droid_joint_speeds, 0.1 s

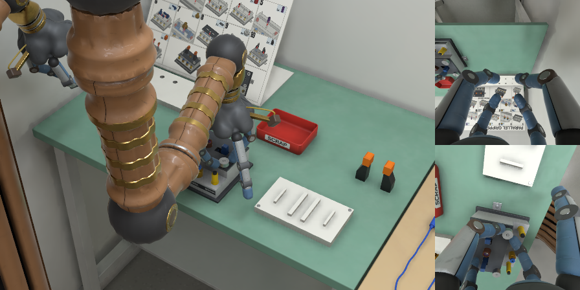R joints -15 0 -7 101 0 -101 -134, 496 -67 80, -1 0 -100, -92 40 1, 21, tips 0 -20 178, 119 0 176, -2 21 180, -115 0 177. L joints 9 -37 3 144 3 -79 -48, 380 304 221, 46 6 -88, -72 61 -33, 50, tips 0 35 179, 35 0 179, 0 -35 179, -34 0 179. Torso joints 645. Base. Camera -348 -800 1102, 56 50 -66, 67 -74 0

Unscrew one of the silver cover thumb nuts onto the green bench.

[0.00, 0.00, 0.00, 0.00, 0.00, 0.00, 0.00, 0.88, 0.000, 0.000, 0.000, 0.000, 0.000, 0.000, 0.005, 0.027, 0.001, 0.000, 0.000, 0.000, 0.00, 0.00, 0.00, 0.00, 0.00, 0.00, 0.00, 0.75, 0.000, 0.000, 0.000, 0.000, 0.000, 0.000, 0.000, 0.000, 0.000, 0.000, 0.000, 0.000, 0.000, 0.000, 0.000, 0.00]
